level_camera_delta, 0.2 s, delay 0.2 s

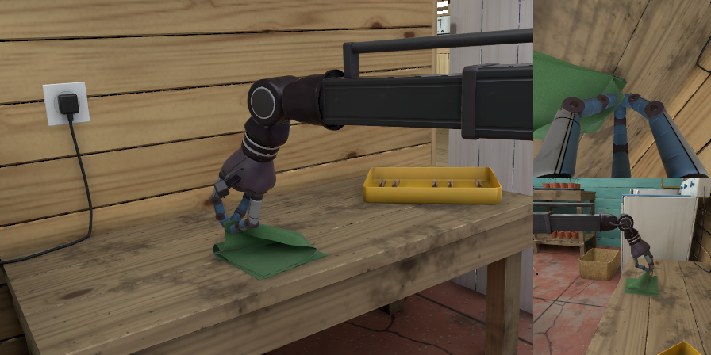R -79 272 893, -38 86 35, -44 -50 75, 3, tips 0 -17 144, 6 0 146, -5 -1 146. Camera 762, -1 22 98, 100 6 0

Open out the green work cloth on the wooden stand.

R458477559513500513502t500503499i488497493m513497493
